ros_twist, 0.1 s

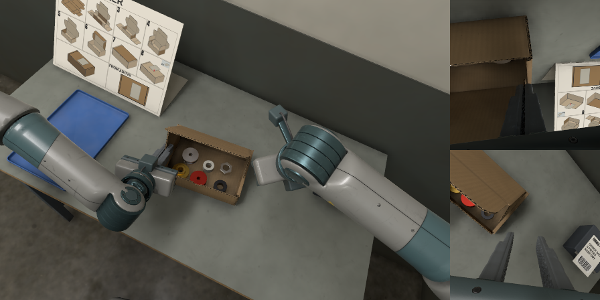R 586 -288 225, 36 -1 -93, 43 -88 18, 39. L 633 -21 113, 84 -7 -53, 6 100 -3, 2. Camera 266 -156 806, 51 -2 -86, 20 -97 14

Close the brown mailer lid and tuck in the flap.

right_twist: {linear: {x: 0.049, y: -0.009, z: 0.030}, angular: {x: -0.17, y: 0.28, z: 0.58}}
right_gripper: {position: 0.041}
left_twist: {linear: {x: 0.000, y: 0.000, z: 0.000}, angular: {x: 0.00, y: 0.00, z: 0.00}}
left_gripper: {position: 0.000}
